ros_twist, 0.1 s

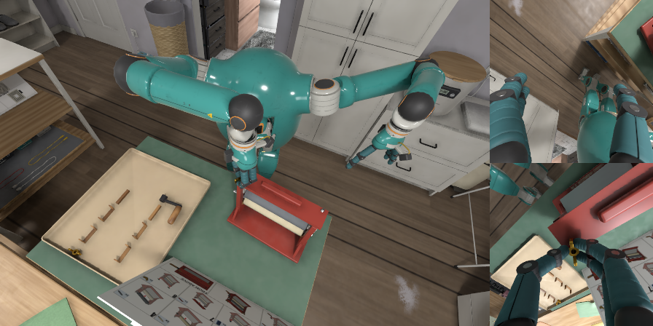R 437 23 238, 0 0 -100, 75 66 0, 6, tips 0 -11 145, 12 10 146, -12 13 147. L 240 420 182, 0 0 -100, 42 -91 0, 126, tips 0 75 145, 12 -74 147, -12 -74 147. Base. Camera 777 82 782, -58 -9 -81, -21 98 5

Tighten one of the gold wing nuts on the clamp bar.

right_twist: {linear: {x: 0.000, y: 0.000, z: 0.000}, angular: {x: 0.00, y: -0.01, z: -1.94}}
right_gripper: {position: 0.000}
right_thumb: {thumb_x: 0.000, thumb_y: 0.000, thumb_z: 0.000}
right_index: {index_x: 0.000, index_y: 0.012, index_z: 0.007}
right_middle: {middle_x: 0.000, middle_y: 0.000, middle_z: 0.000}
left_twist: {linear: {x: 0.000, y: 0.000, z: 0.000}, angular: {x: 0.00, y: 0.00, z: 0.00}}
left_gripper: {position: 0.126}
left_thumb: {thumb_x: 0.000, thumb_y: 0.000, thumb_z: 0.000}
left_index: {index_x: 0.000, index_y: 0.000, index_z: 0.000}
left_middle: {middle_x: 0.000, middle_y: 0.000, middle_z: 0.000}
cmd_vel: {linear: {x: 0.000, y: 0.000}, angular: {z: 0.00}}
